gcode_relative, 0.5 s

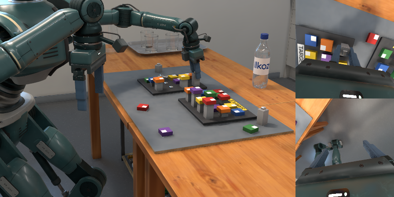R 355 -324 974, 0 0 -100, 0 -100 0, 110. L 538 443 808, 18 11 -98, 53 -85 0, 25. Base. Camera 678 -1183 1308, -20 92 -35, 98 21 0

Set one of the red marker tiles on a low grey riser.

T2 G91 G1 X-0.2 Y-0.2 Z9.7 A0.0 B0.0 C0.0 S32.8
